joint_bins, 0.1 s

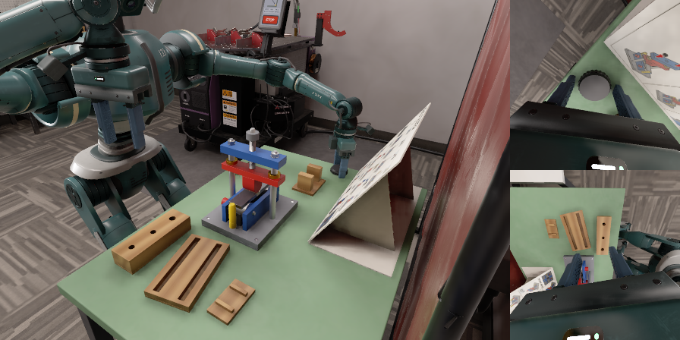R joints 114 62 -83 114 -67 110 -46, 365 -267 301, 0 0 -100, -97 -23 0, 50. L joints 78 44 -89 61 -94 79 -132, 568 365 12, 0 0 -100, 52 -85 0, 70. Torso joints 354. Base. Camera 827 -572 522, -47 74 -49, 84 54 1

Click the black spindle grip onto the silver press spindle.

128 128 128 128 128 128 128 116 128 128 128 128 128 128 128 162 128 128 128 128
